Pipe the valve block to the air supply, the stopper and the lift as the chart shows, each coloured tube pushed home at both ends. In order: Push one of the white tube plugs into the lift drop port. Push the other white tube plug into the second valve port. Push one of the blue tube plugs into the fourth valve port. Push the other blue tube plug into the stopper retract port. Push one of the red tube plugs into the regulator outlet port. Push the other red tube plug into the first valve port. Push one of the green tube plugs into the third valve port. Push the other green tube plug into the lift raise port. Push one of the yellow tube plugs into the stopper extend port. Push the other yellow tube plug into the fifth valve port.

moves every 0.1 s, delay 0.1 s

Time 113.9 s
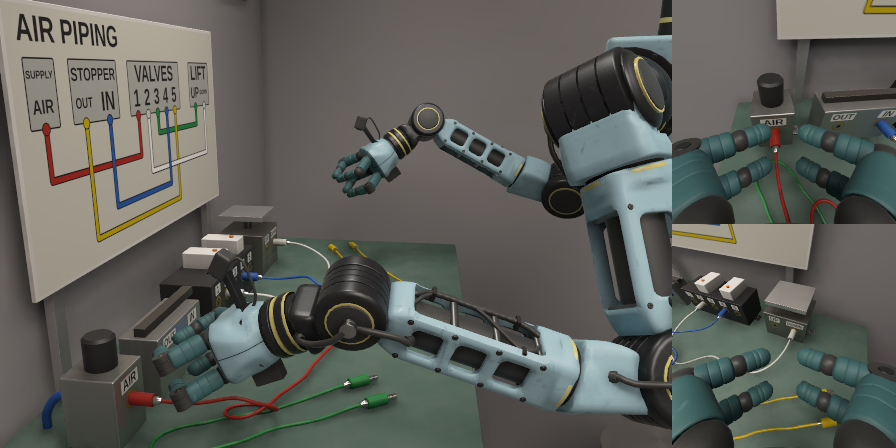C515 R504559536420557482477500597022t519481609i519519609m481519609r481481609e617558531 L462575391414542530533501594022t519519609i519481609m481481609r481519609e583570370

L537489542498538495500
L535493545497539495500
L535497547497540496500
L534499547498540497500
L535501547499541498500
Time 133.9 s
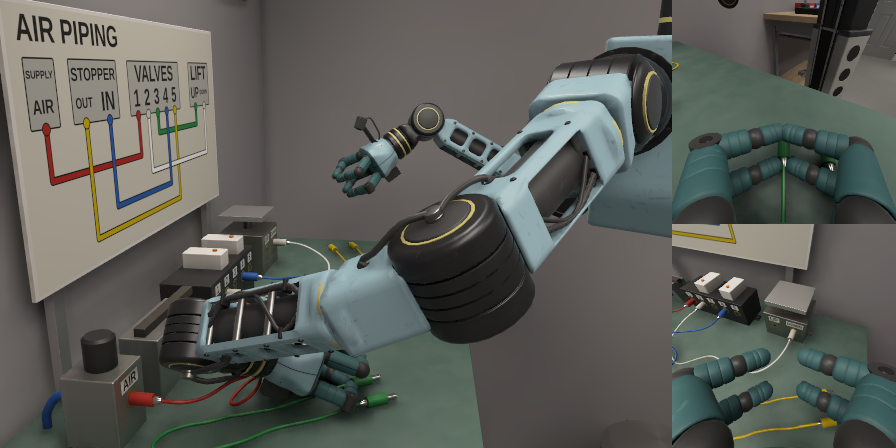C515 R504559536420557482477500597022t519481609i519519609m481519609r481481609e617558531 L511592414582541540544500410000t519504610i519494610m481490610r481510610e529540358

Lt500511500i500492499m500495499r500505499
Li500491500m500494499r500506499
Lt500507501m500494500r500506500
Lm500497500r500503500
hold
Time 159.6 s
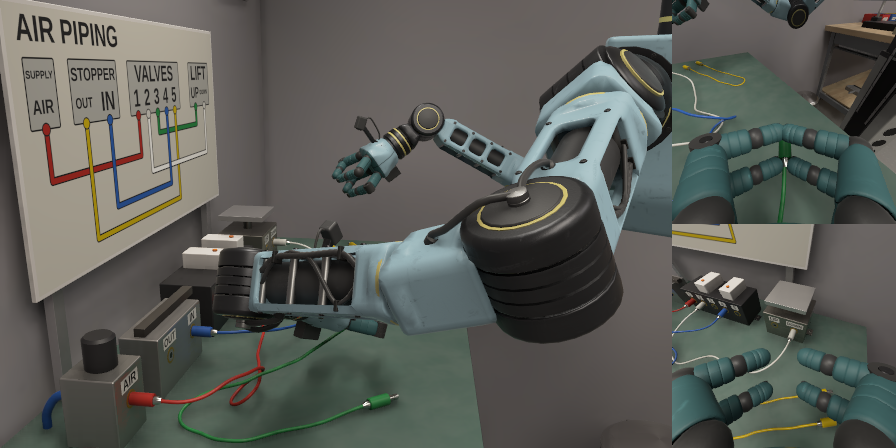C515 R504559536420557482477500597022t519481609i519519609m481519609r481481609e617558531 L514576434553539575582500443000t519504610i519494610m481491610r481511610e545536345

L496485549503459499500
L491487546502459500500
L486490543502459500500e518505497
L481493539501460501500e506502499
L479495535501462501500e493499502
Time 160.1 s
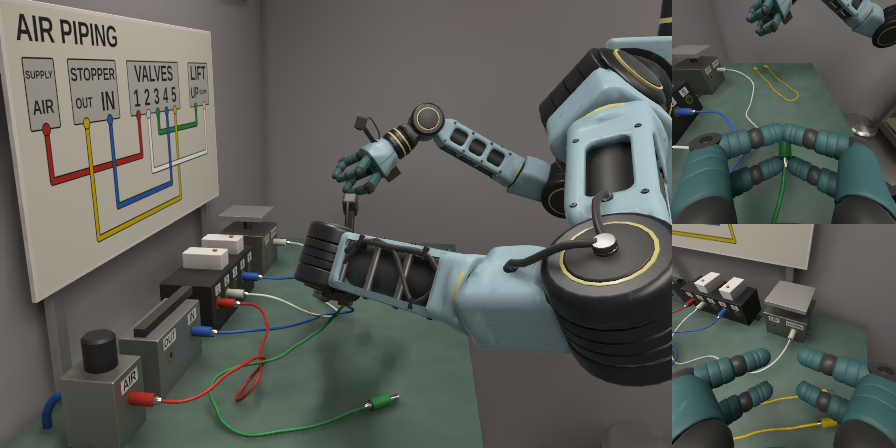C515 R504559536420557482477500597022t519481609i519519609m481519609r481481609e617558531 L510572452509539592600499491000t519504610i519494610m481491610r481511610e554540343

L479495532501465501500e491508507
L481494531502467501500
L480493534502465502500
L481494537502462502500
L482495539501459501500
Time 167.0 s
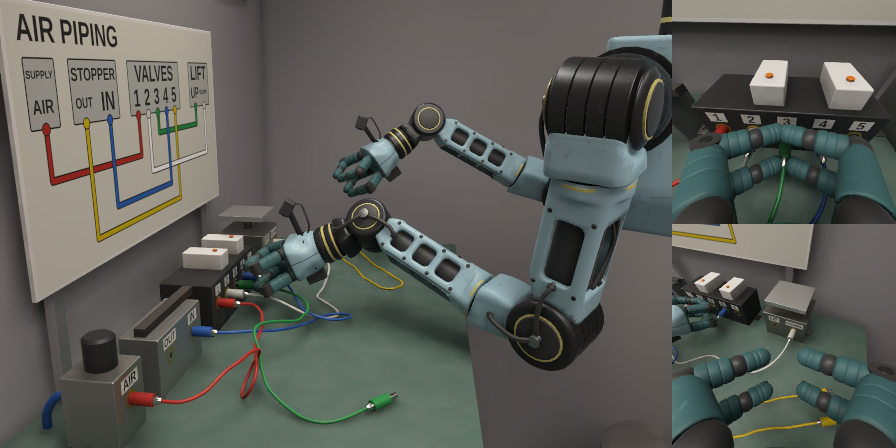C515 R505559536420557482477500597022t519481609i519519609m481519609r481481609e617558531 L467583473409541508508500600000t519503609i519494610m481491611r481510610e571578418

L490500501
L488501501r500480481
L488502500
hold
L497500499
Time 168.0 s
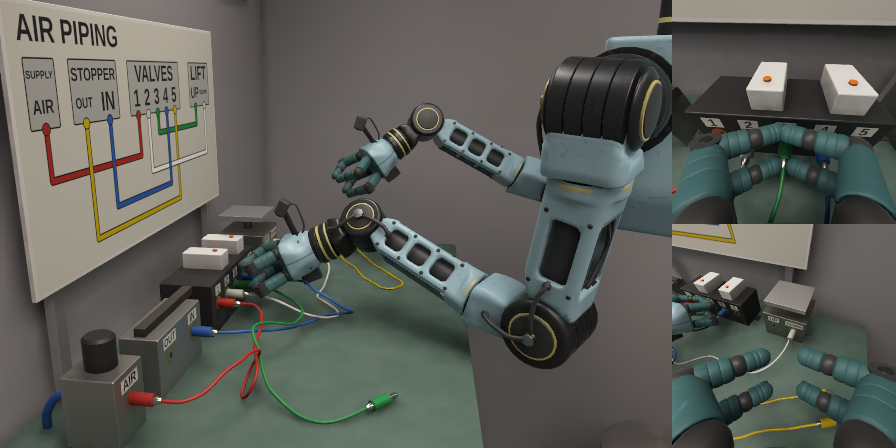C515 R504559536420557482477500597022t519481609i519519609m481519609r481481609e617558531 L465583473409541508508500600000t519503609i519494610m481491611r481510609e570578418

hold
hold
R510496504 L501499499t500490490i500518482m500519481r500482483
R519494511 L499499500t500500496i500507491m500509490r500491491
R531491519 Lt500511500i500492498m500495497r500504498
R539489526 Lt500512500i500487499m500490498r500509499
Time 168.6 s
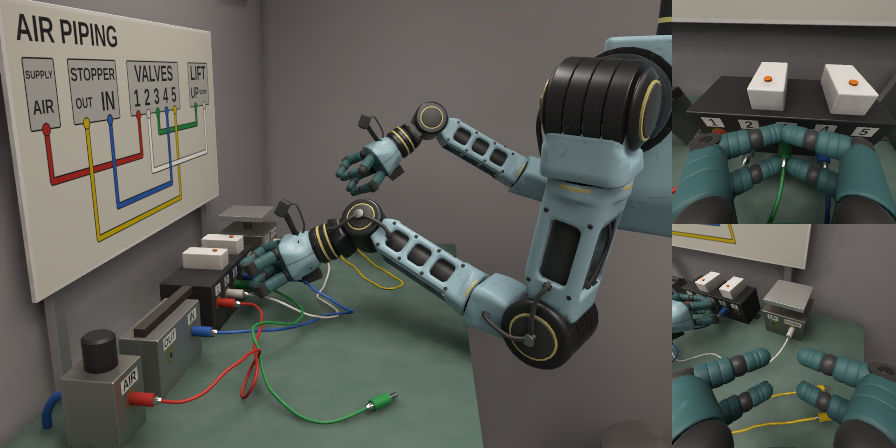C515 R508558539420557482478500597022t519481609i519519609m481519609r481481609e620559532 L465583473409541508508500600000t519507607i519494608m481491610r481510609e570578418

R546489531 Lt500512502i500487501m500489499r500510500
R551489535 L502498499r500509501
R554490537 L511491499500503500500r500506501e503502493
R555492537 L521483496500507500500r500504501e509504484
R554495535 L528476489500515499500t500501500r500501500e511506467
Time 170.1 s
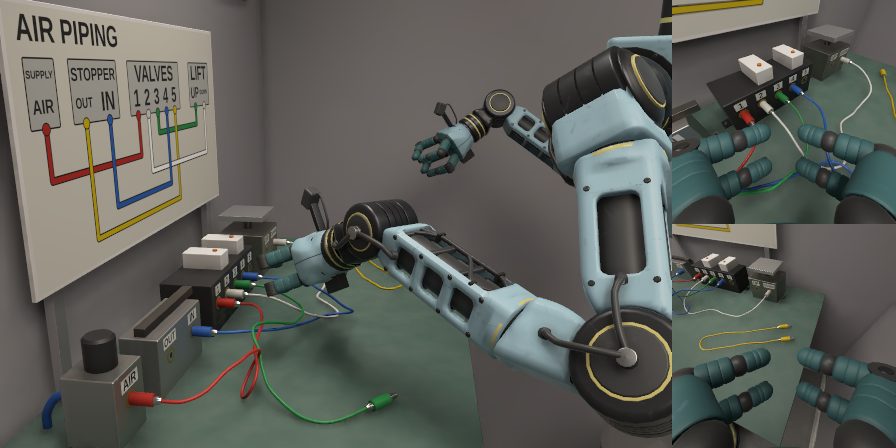C515 R548554565420557482478500598022t519481609i519519609m481519609r481481609e649560541 L488574448452550572583501555022t519519609i519481609m481481609r481519609e564557352

L521497457500538498500e502458469
L521497456501538500500
L522498455503539500500
L523499454504540501500
L523501452506540500500
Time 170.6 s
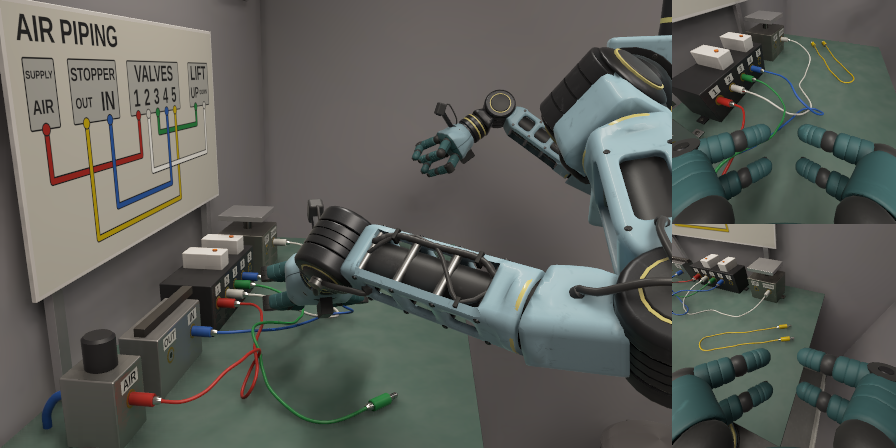C515 R548554565420557482478500598022t519481609i519519609m481519609r481481609e649560541 L497575432492552585600500509022t519519609i519481609m481481609r481519609e566547344

L523502451506539500500
L523503451506539499500
L523505451505539498500
L522506452505539498500e466485499
L521508455505538497500e464480499
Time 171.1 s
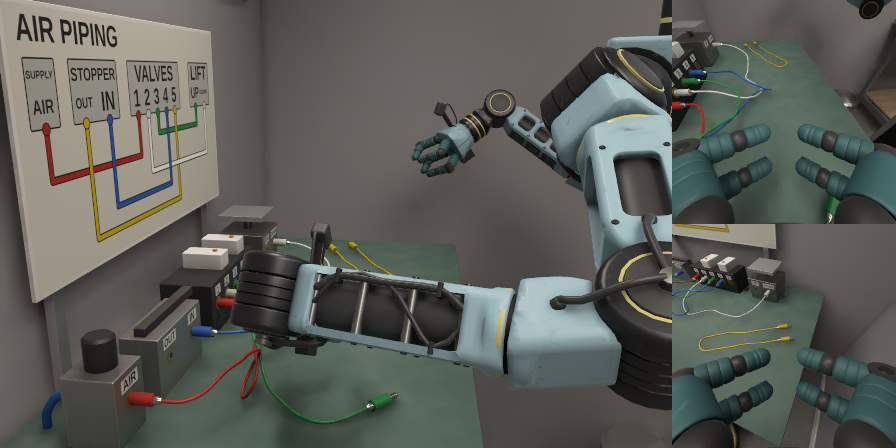C515 R548554565420557482478500598022t519481609i519519609m481519609r481481609e649560541 L506576414535545582592500460022t519519609i519481609m481481609r481519609e559545345

L521511459504536497500e464480500
L519515467503532498500
L518518475502528498500
L515520486501522499500e474488505
L512520493500516499500
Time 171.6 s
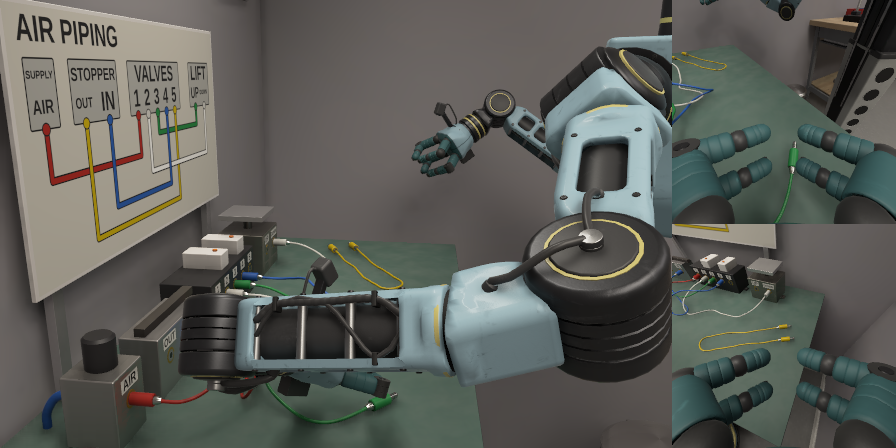C515 R548554565420557482478500598022t519481609i519519609m481519609r481481609e649560541 L513581402565541565570501429022t519519609i519481609m481481609r481519609e550540345

L508515498499510500500
L505509500499506500500
L503504500
hold
hold
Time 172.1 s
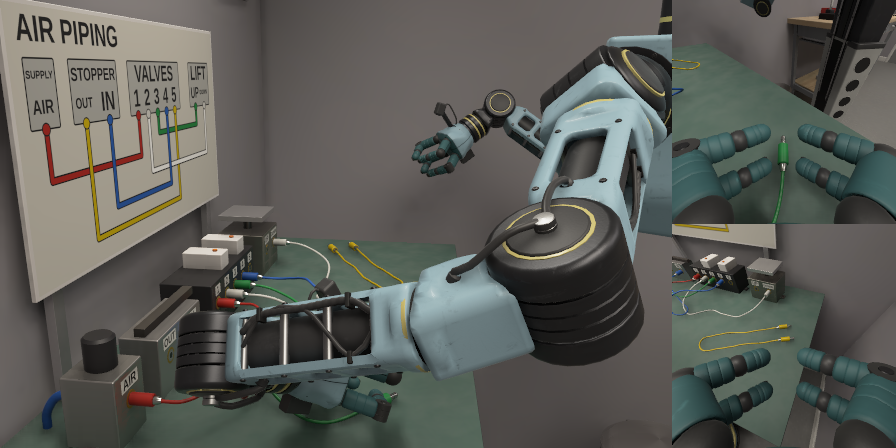C515 R548554565420557482478500598022t519481609i519519609m481519609r481481609e649560541 L516586401572540556561500421022t519519609i519481609m481481609r481519609e544538347

hold
L503505502t500496500i500504500m500504501r500496500
L505510504t500496497i500505497m500505497r500495497
L506515504500500501500t500497500i500503500m500503500r500497500
L505516503t500496498i500506497m500506497r500494497
L503514501t500501501i500499501m500499501r500501501
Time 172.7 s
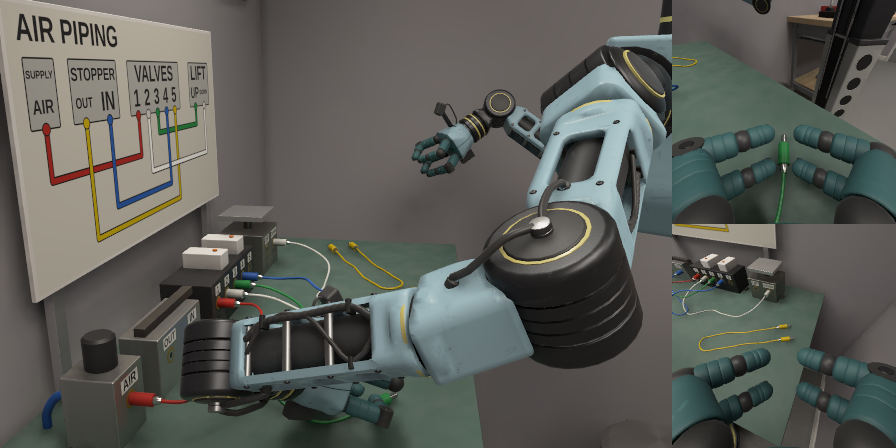C515 R548554565420557482478500598022t519481609i519519609m481519609r481481609e649560541 L517590402572541556561500421014t519515608i519485608m481485608r481515608e544539347

L502511501t500500501i500500501m500499501r500501501
Li500498502m500498502r500502502
hold
hold
hold
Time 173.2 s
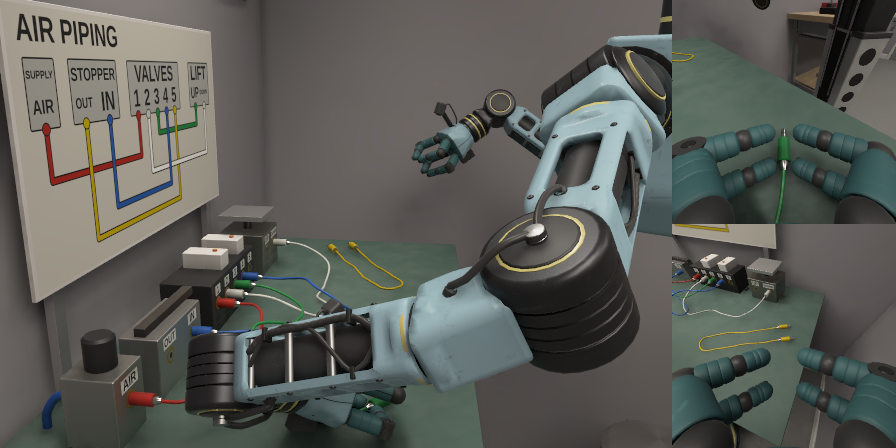C515 R548554565420557482478500598022t519481609i519519609m481519609r481481609e649560541 L517593402572541556561500421014t519515609i519485609m481485608r481515608e544540348

hold
L501500500t500495500i500505500m500504501r500496501
L501499500
Lt500495500i500505500m500504501
Lt500495500i500505500m500505500r500495500
Lt500495500i500505500m500505500r500495500
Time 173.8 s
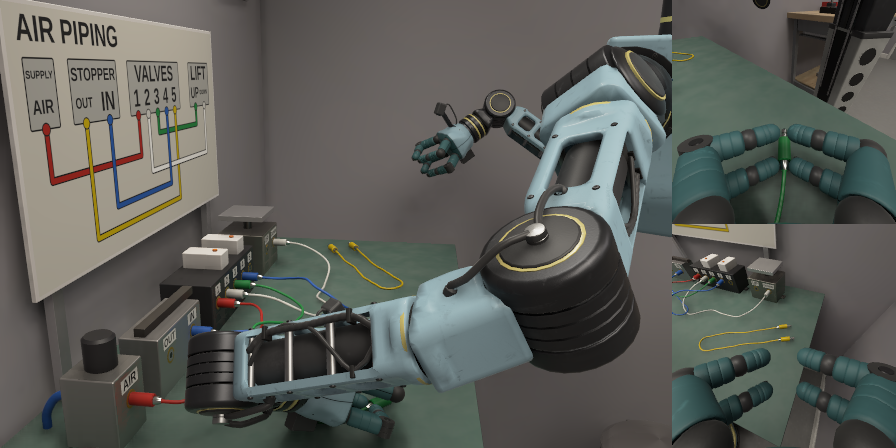C515 R548554565420557482478500598022t519481609i519519609m481519609r481481609e649560541 L517593402572541556561500421003t519509609i519490609m481489609r481512609e544540348

Lt500495500i500505500m500505500r500495500
Lt500495500i500505500m500505500r500497500
Lt500495500i500505500m500501499r500500499
Lt500495499i500506499
Li500507498
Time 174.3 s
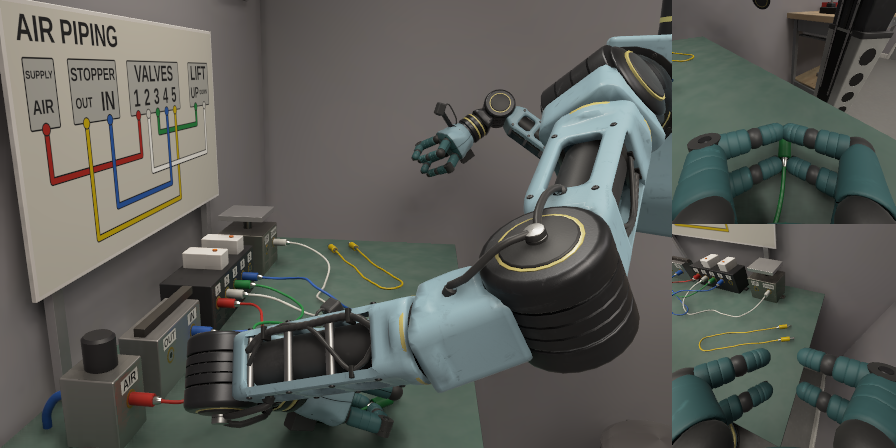C515 R548554565420557482478500598022t519481609i519519609m481519609r481481609e649560541 L517593402572541556561501421000t519504611i519493612m481491610r481510610e544540348

Lt500497497i500504496m500504498r500496498
Lt500494494i500508492m500508495r500492495
Lt500491492i500512488m500512491r500488492
Lt500490491i500515487m500515489r500486489
L501498500t500491492i500514488
L501492500501498498500
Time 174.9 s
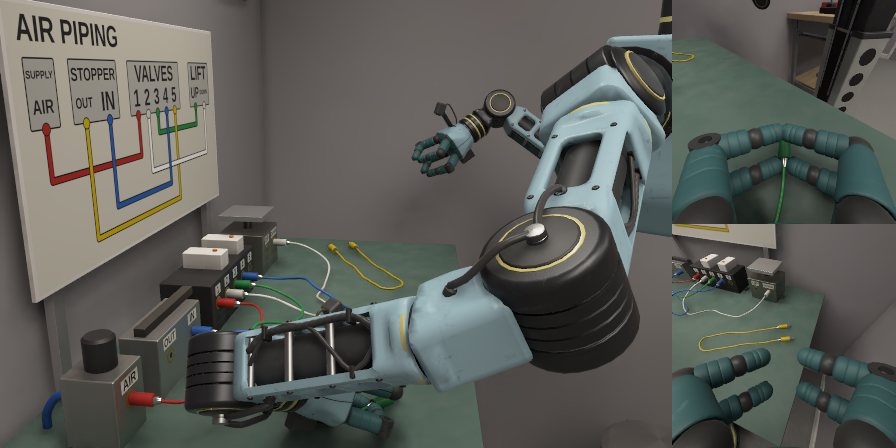C515 R548554565420557482478500598022t519481609i519519609m481519609r481481609e649560541 L517592402572541556561500421000t519504609i519494610m481491610r481510610e544540348

L501483500503496496500
L500471503506493493500e508498495
L500461508508489492500e512498493
L499456521509484491500
L499455535509480492500
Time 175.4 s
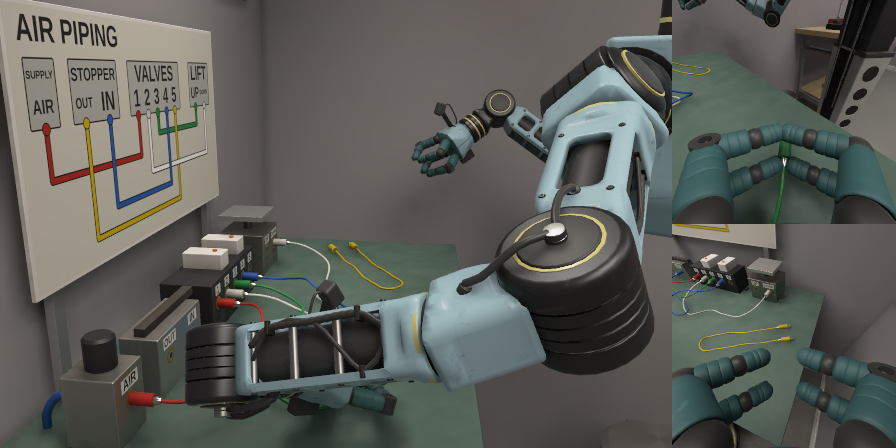C515 R547554565420557482478500598022t519481609i519519609m481519609r481481609e649560541 L516582405569532565569501427000t519503609i519494610m481491611r481510610e547540346

L499460550508476493500
L499467560506474495500
L498473567505473497500
L498478569504473498500e522513501
L498480570503472499500e519512502
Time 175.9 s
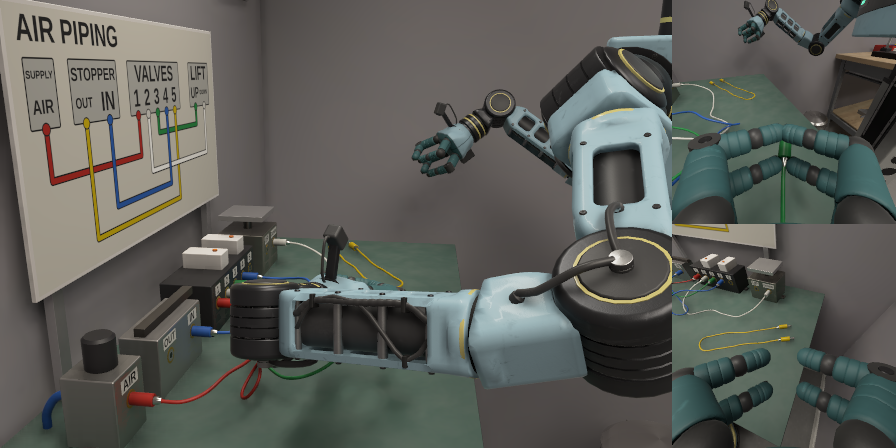C515 R548554565420557482478500598022t519481609i519519609m481519609r481481609e649560541 L515570427546523585588500452000t519503609i519494610m481491611r481510610e556544345

L498481571503472499500e515510502
L498483572503471499500e510509503
L496484572503470500500m500515487
L495487572502468500500
L493489570502467501500
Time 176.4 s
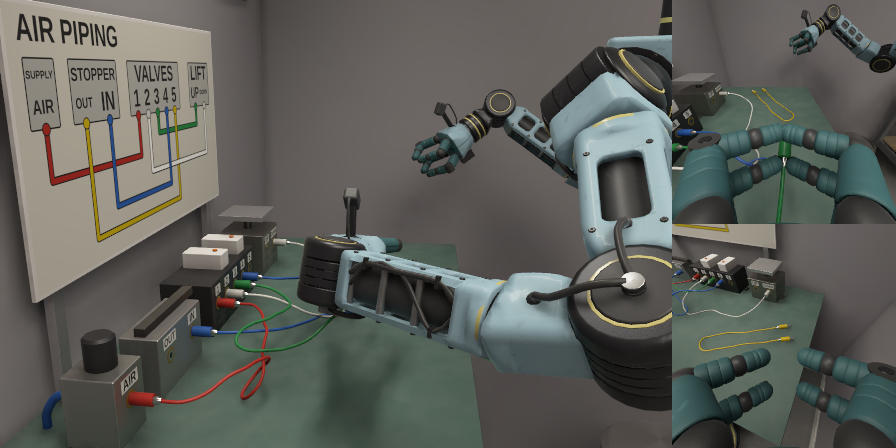C515 R548554565420557482478500598022t519481609i519519609m481519609r481481609e649560541 L513565455513521597599500487000t519503609i519494610m481491611r481510609e558547346

L494491560502471501500
L496492548503476501500
L501492542504481500500e409426518
L496495532503482501500e419435524
L492499528501480501500e445473529
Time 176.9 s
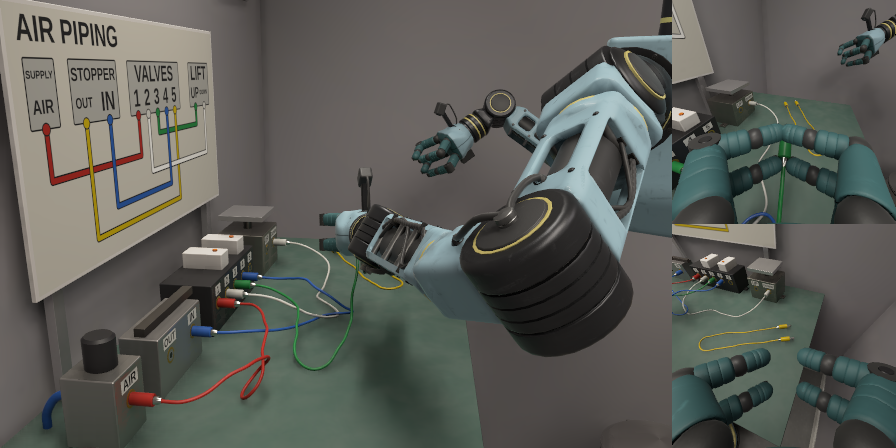C515 R548554565420557483478500598022t519481609i519519609m481519609r481481609e649560541 L511561476484518597599499517000t519503609i519494610m481491611r481510609e533531350

L486504528498477501500e473518532
L489505535497476501500e488552539
L493506545497475500500e494571554
L494506556497472500500e502584575
L493506564497469499500
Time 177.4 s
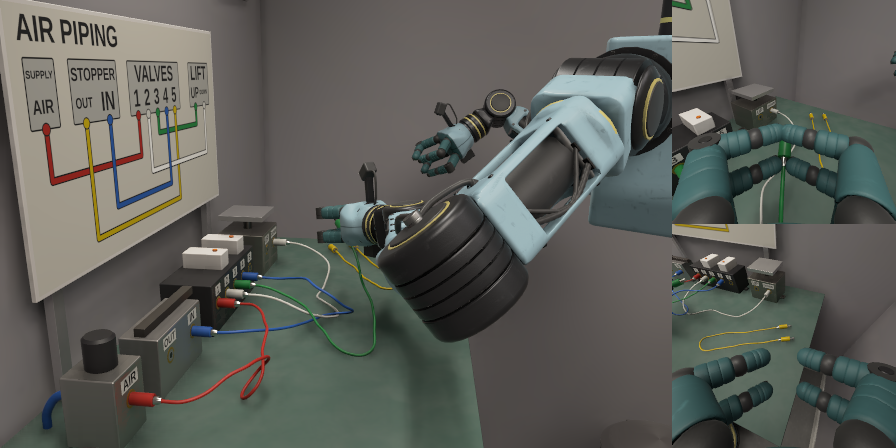C515 R548554565420557482478500598022t519481609i519519609m481519609r481481609e649560541 L504563489453517586588499548000t519503609i519494610m481491611r481510609e527547366

L493505568497466499500
L492505565497464499500
L489506558498463498500
L486508548498463498500
L482511536499463498500
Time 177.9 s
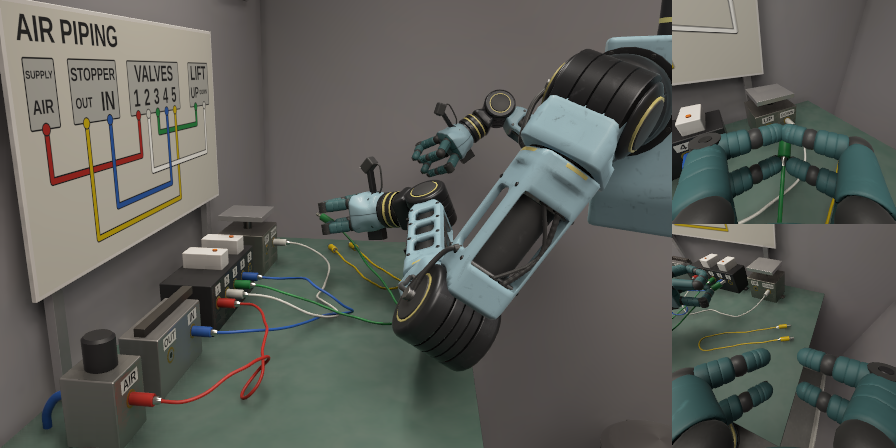C515 R548554566420557482478500598022t519481609i519519609m481519609r481481609e649560541 L498566512420521556557500582000t519503609i519494610m481491611r481510609e536570407

L478515526498463497500
L474520518498465495500
L473525512498470492500
L474530508497478489500e509480548
L477531504498485488500e503482534
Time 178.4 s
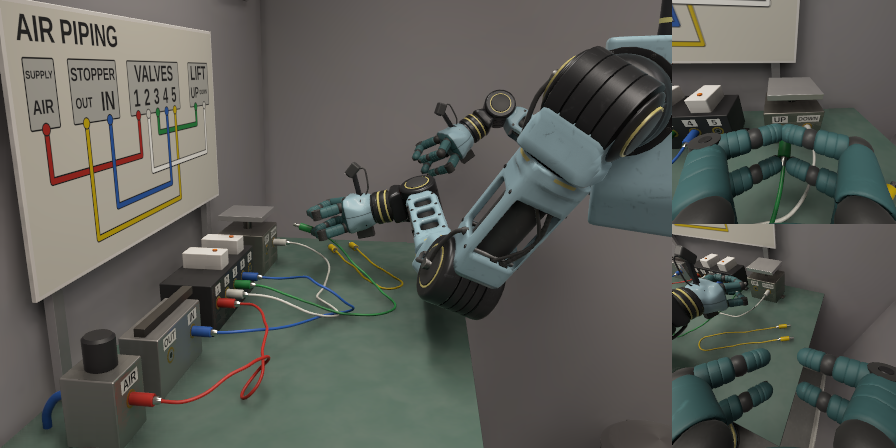C515 R548554566420557482478500598022t519481609i519519609m481519609r481481609e649560541 L488574520405528517517500598000t519503609i519494610m481491611r481510609e545566434

L481528502498492488500
L486521501499496490500
L492513500499499493500
L496507500
hold
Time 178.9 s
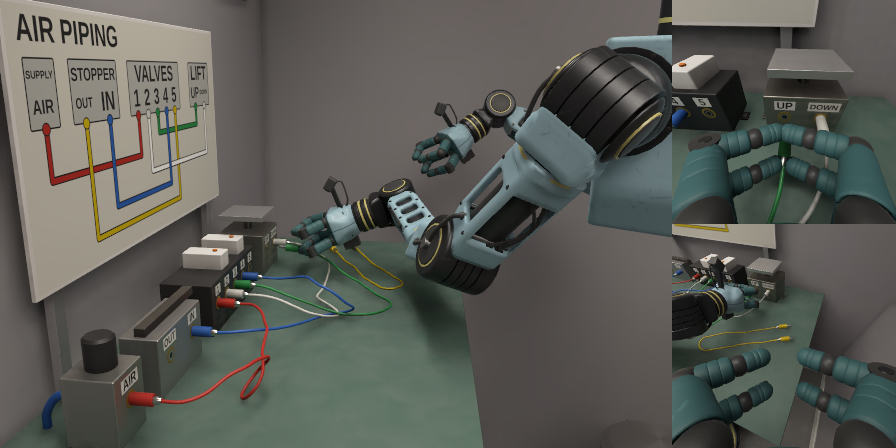C515 R548554566420557482478500598022t519481609i519519609m481519609r481481609e649560541 L482583520409539509510500599000t519503609i519494610m481491611r481510609e545563439

hold
R500499499
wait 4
L500499497
hold
hold
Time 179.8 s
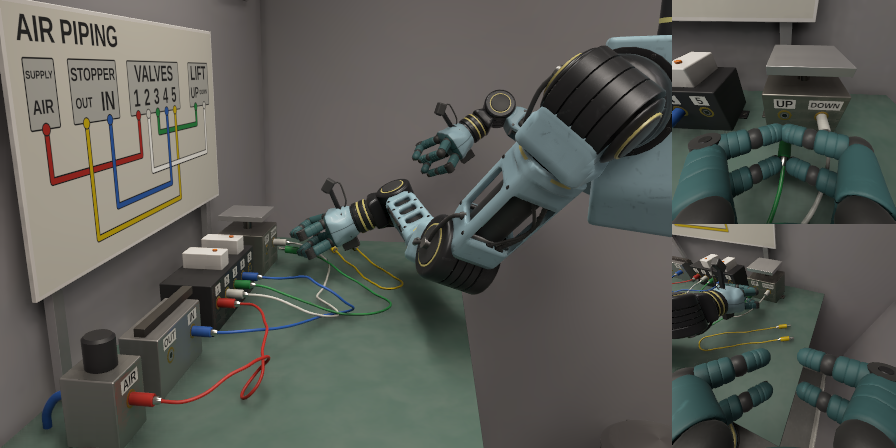C515 R548554566420557482478500598022t519481609i519519609m481519609r481481609e649560541 L482583520409540509510500599000t519503609i519494610m481491611r481510609e545563439

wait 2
L497498498500498499500t500490491i500516486m500517484r500484487
L494498498501497499500t500487488i500519481m500521479r500481482
L491497498501496499500i500520480r500480482
L491497499500496500500t500487488m500521478r500480481
L491497499500497500500
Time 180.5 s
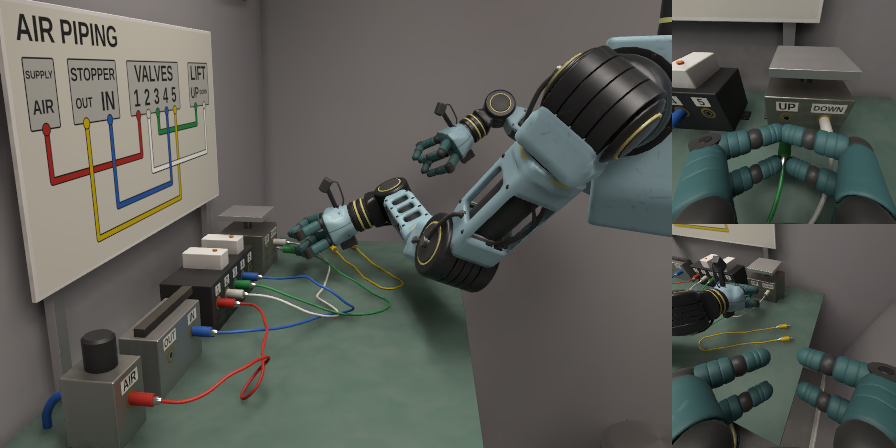C515 R548554566420557482478500598022t519481609i519519609m481519609r481481609e649560541 L480583520409541507508500600000t519503609i519494610m481491611r481510609e545562441

L492498499
L493499499
L493499499
L493499500
L494499500
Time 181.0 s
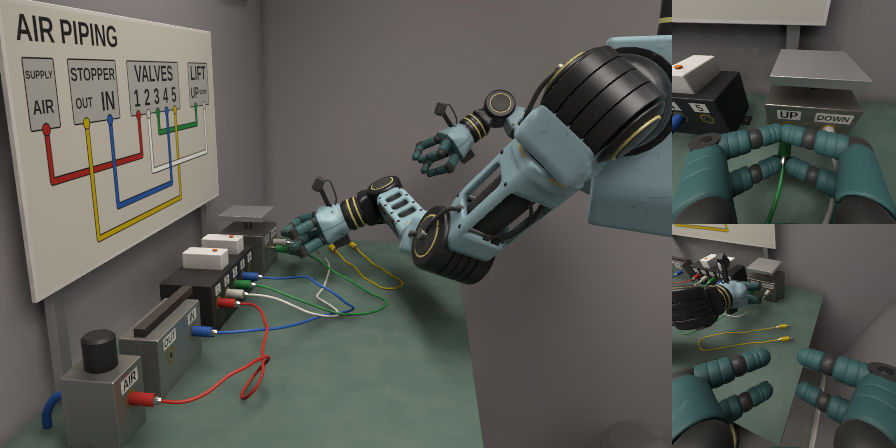C515 R548554566420557482478500598022t519481609i519519609m481519609r481481609e649560541 L477582520409541505505500600000t519503609i519494610m481491611r481509609e544560442

L494500500
L493501500
L491502500
L489502500
L487502499r500481482
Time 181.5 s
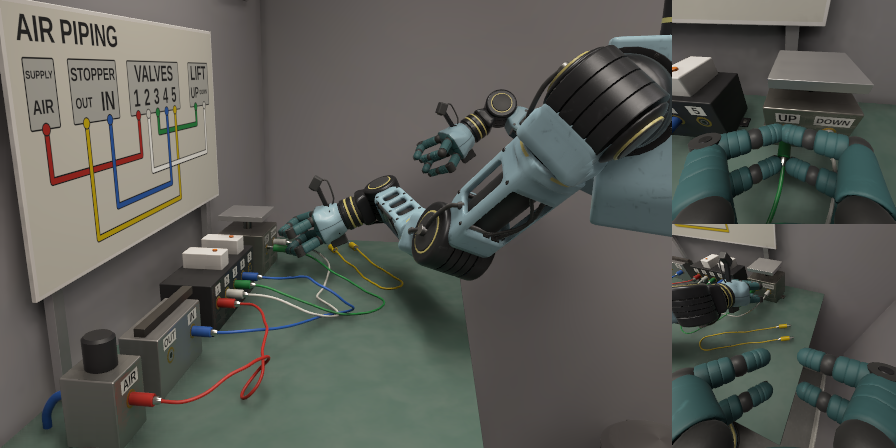C515 R548554566420557482478500598022t519481609i519519609m481519609r481481609e649560541 L476583521409541505506500600000t519503609i519494610m481490611r481509608e544559443

L485501499r500481483
L483501499r500481484
L482501500r500482485
L481502500
L482502500m500523480
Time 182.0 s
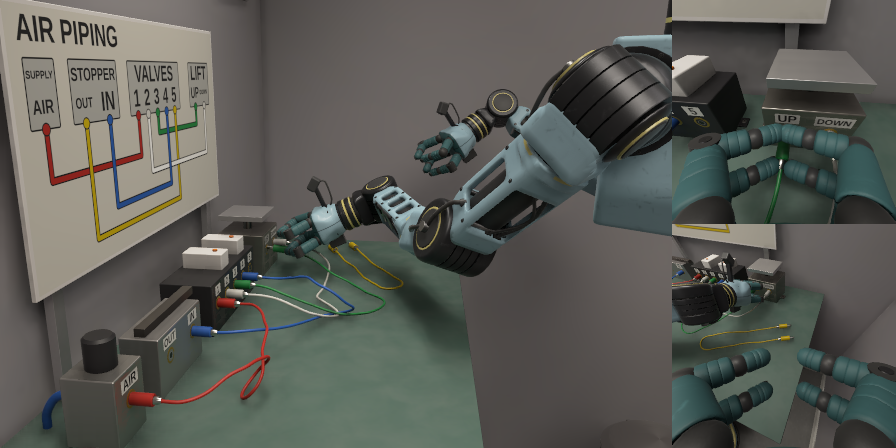C515 R549554565420557482478500598022t519481609i519519609m481519609r481481609e649560541 L476583521409542505506500600000t519503609i519494610m481488609r481508606e543558444

L486501500r500483487
L490500499r500483488
L492499499
L493499499
L493499499
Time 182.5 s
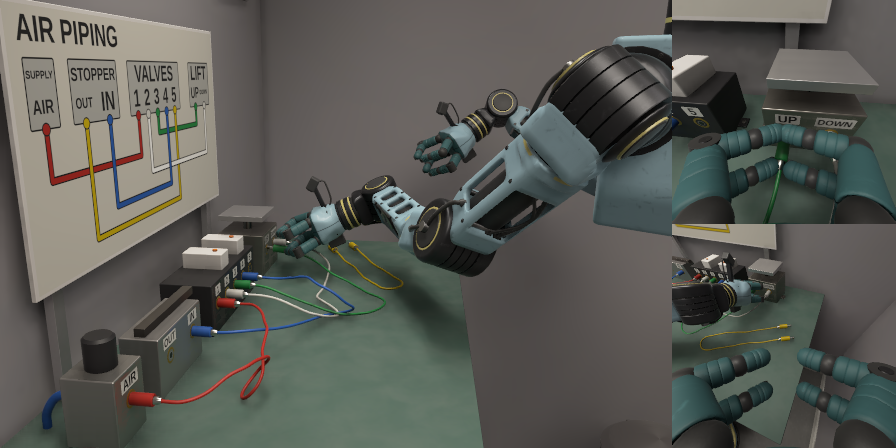C515 R548554565420557482478500598022t519481609i519519609m481519609r481481609e649560541 L475583521409542505506500600000t519503609i519494610m481488609r481507605e543559443

L493499499
hold
hold
L502499498
L512498496
L518498495
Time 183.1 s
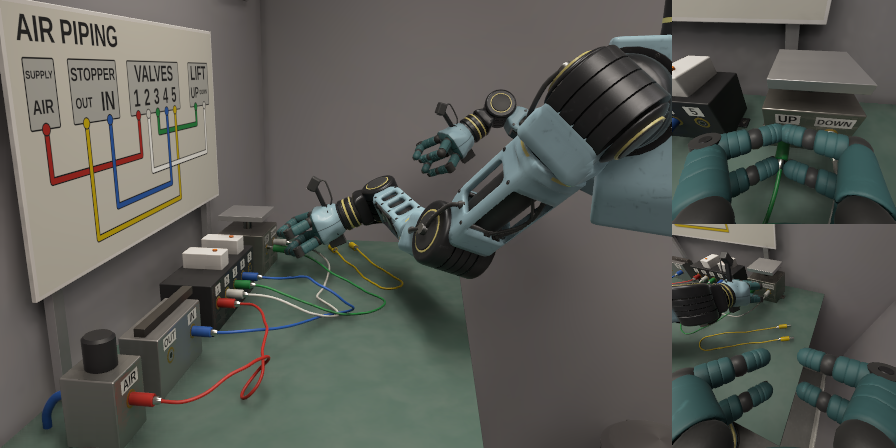C515 R548554566420557482478500598022t519481609i519519609m481519609r481481609e649560541 L476583520409541505506500600000t519503609i519494610m481489611r481508607e544559443

L523498494r500482484e505509493
L519497495r500482484
L513498496m500523477
hold
hold
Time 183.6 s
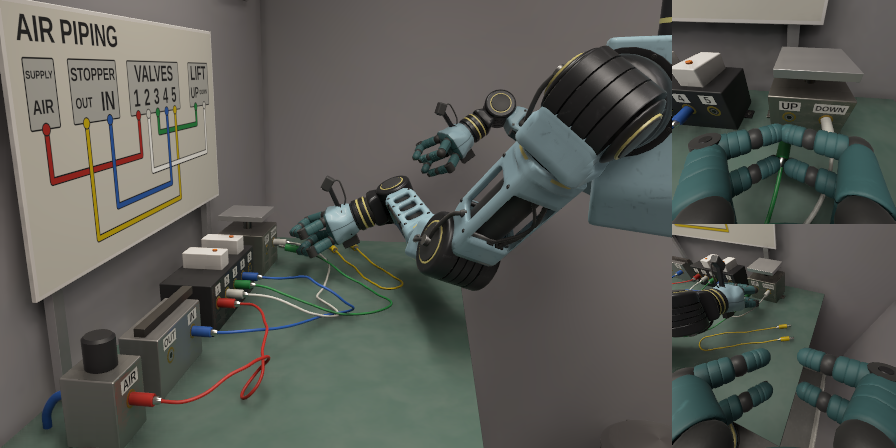C515 R548554566420557482478500598022t519481609i519519609m481519609r481481609e649560541 L482582519409541505506500600000t519503609i519494610m481489612r481508608e545562441

hold
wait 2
L496501500500498500500
L492503501500496500500
L489504502500494500500
L490504502500494500500
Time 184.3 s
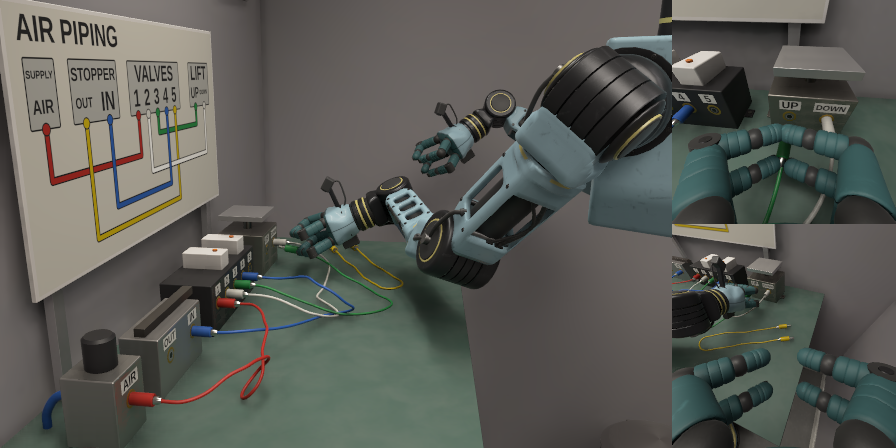C515 R548554566420557482478500598022t519481609i519519609m481519609r481481609e649560541 L481583520409541503503500600000t519503609i519494610m481489612r481508608e546560443

L491502501
L492501500
L493499500
L493500500
L494499500
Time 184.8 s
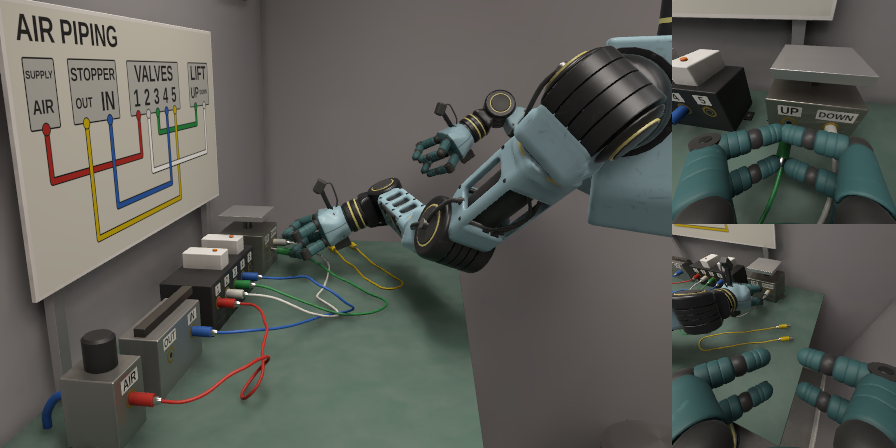C515 R548554566420557482478500598022t519481609i519519609m481519609r481481609e649560541 L478584520409541499499500600000t519503609i519494610m481489612r481508608e545557446

L494500500
L495499499
L496499499
hold
hold
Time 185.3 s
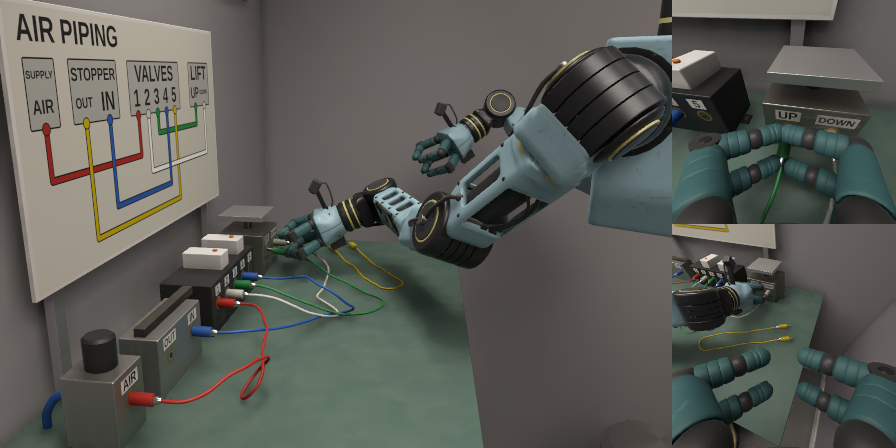C515 R548554566420557482478500598022t519481609i519519609m481519609r481481609e649560541 L476584521409541499499500600000t519503609i519494610m481489612r481508608e545556447

hold
hold
L498498499
L496497499
L494496499
L492496499
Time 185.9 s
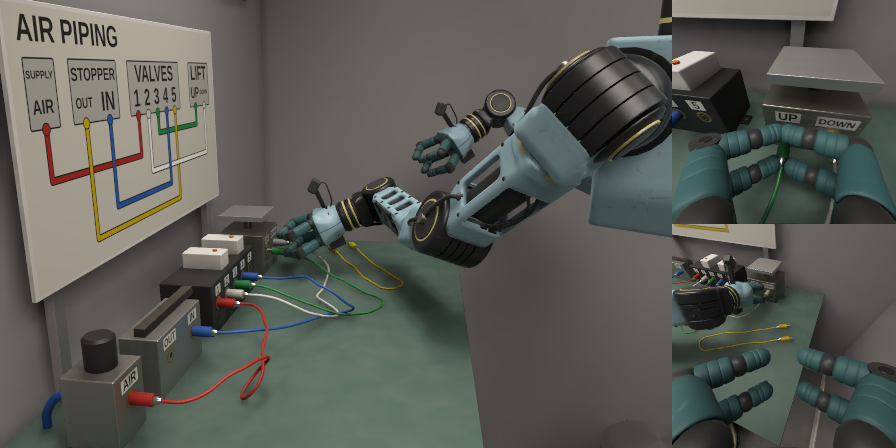C515 R548554566420557482478500598022t519481609i519519609m481519609r481481609e649560541 L475584521409541499499500600000t519503609i519494610m481489612r481508608e544556447

L491497499
L491499500
L489499500
L488500499
L488501499
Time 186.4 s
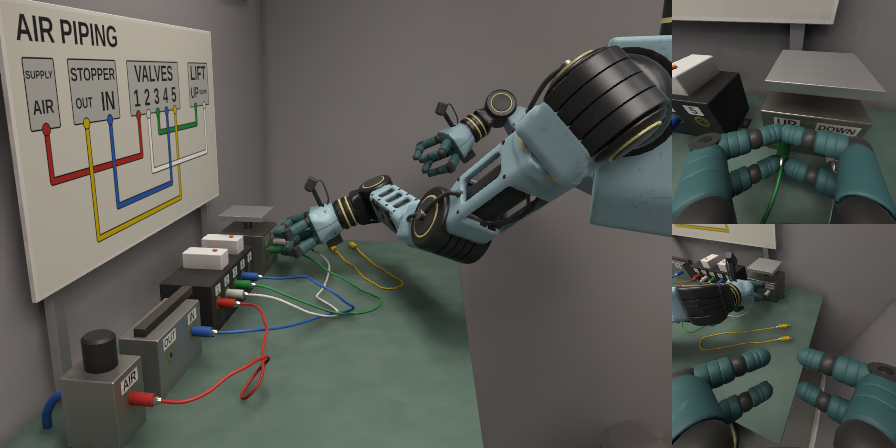C515 R548554566420557482478500598022t519481609i519519609m481519609r481481609e649560541 L474583521409541499499500600000t519503609i519494610m481489612r481508608e544554448

hold
L496500499
L500499498
L502499498
L503498498
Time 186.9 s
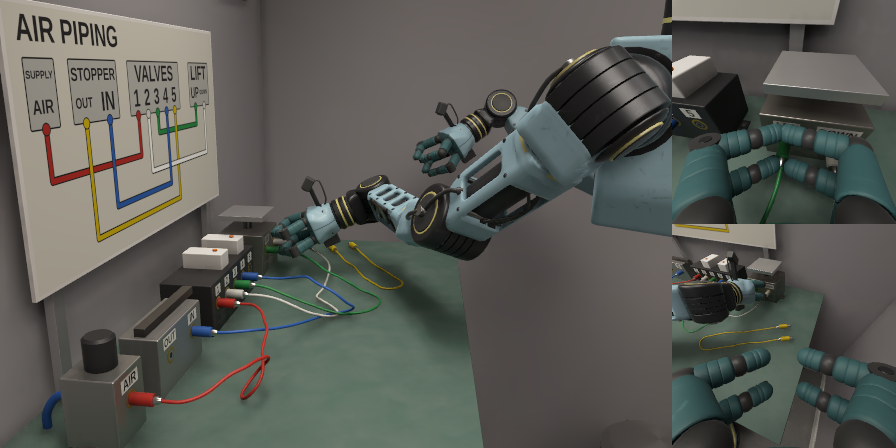C515 R548554566420557482478500598022t519481609i519519609m481519609r481481609e649560541 L473583521409541499499500600000t519503609i519494610m481489612r481508608e544554448

hold
hold
hold
hold
L502499498
hold
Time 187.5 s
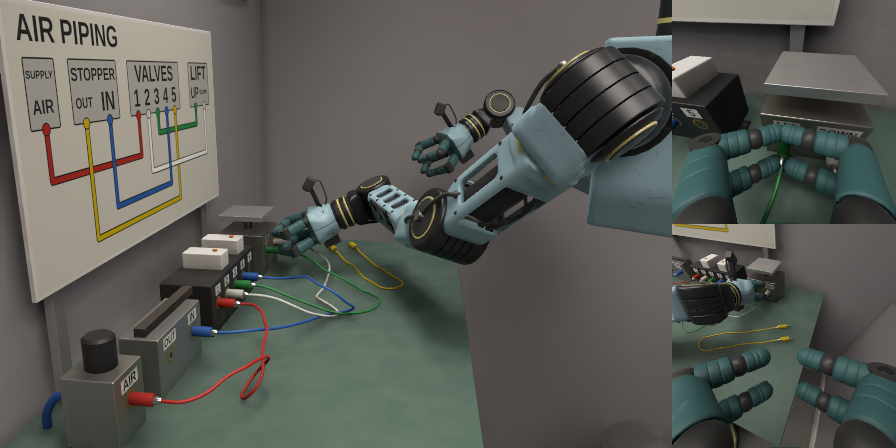C515 R548554566420557482478500598022t519481609i519519609m481519609r481481609e649560541 L473583521409541499499500600000t519503609i519494610m481490612r481508608e544555448

Lm500522478
L501499499t500494493i500513487m500516484r500487489
L499499499t500506498i500499496m500503493r500500497
Lt500511499i500488499m500493496r500510500
Lt500513501i500487501m500491497r500511501
Lt500511502m500490499r500511502
L501498498m500494500r500505501
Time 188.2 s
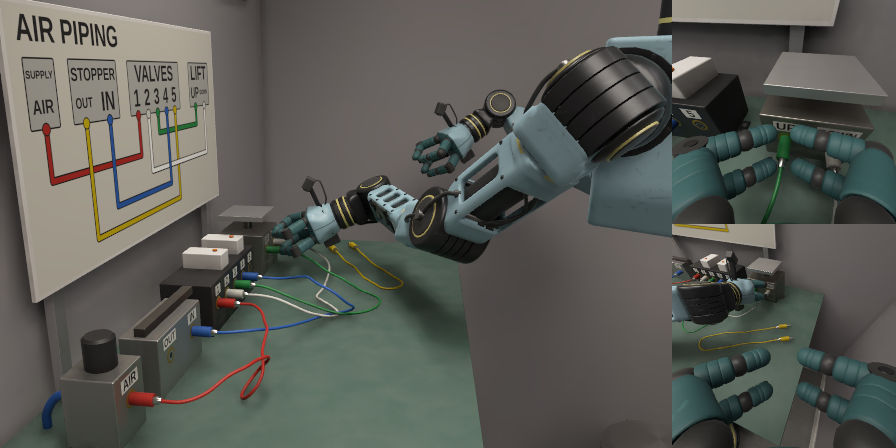C515 R548554566420557482478500598022t519481609i519519609m481519609r481481609e649560541 L473583521409541499499500600017t519517609i519483609m481482609r481517609e544555448

L506491498501502503500m500498500
L513483498501504507500i500499500
L519473500501507512500e499514484
L524467502501510514500e497515481
L526465506501514515500
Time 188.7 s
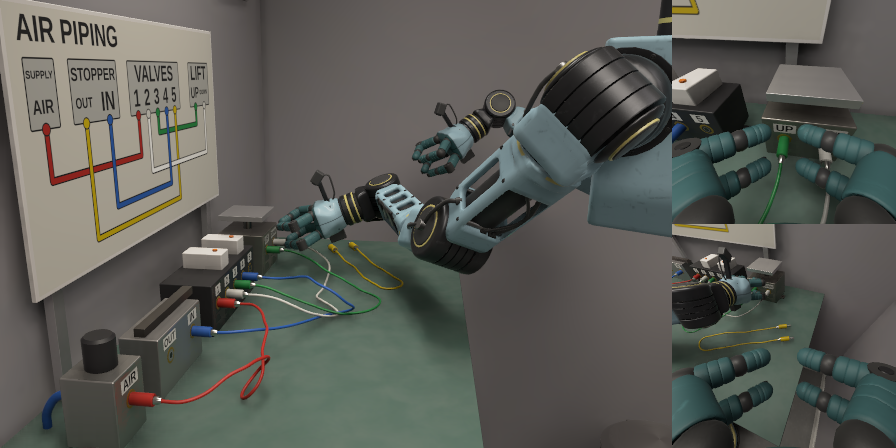C515 R548554566420557482478500598022t519481609i519519609m481519609r481481609e649560541 L477576522405532505505499600022t519519609i519481609m481480609r481519609e544559444

L527468509501518513500
L525475513501521510500
L522481516501524507500
L519488519501525504500
L518493520501526502500
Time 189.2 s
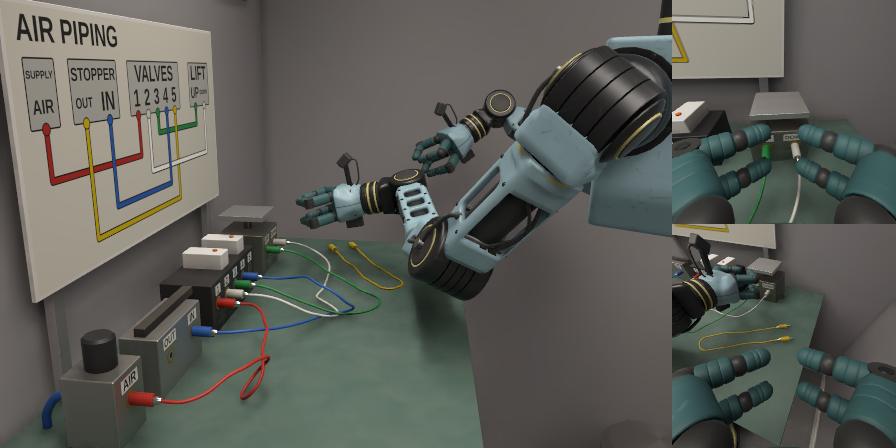C515 R548554566420557482478500598022t519481609i519519609m481519609r481481609e649560541 L486567528407520531531500595022t519519609i519481609m481480609r481519609e542564435

L517497521500526500500
L517499521500526500500e486501482
L516501521500526500500e484498483
L516503521500526500500
L516505521501527500500
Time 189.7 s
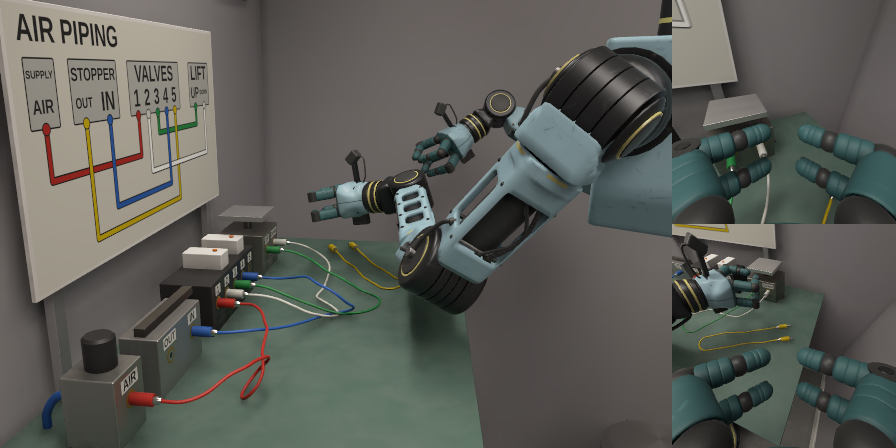C515 R548554566420557482478500598022t519481609i519519609m481519609r481481609e649560541 L493566537422520559560500580022t519519609i519481609m481480609r481519609e537565428

L516506521501527500500
L516508521501527500500
L516510520500527500500
L516515521499526499500e479485496
L518518523497526498500e464465503
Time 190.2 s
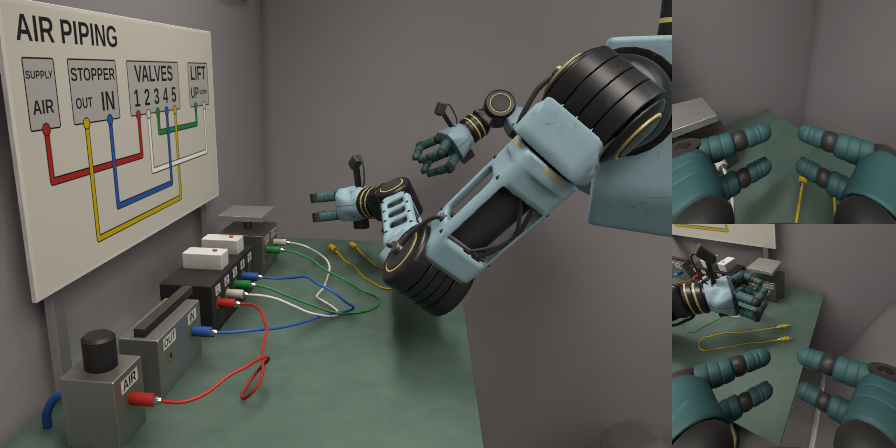C515 R548554566420557482478500598022t519481609i519519609m481519609r481481609e649560541 L500570546446520582584500555022t519519609i519481609m481480609r481519609e532562424

L519519522495523496500e448435514
L511522516493518495500e444411524
L499525507491513495500e455400533
L487527501489509496500e475403541
L482526500487507497500e494417542
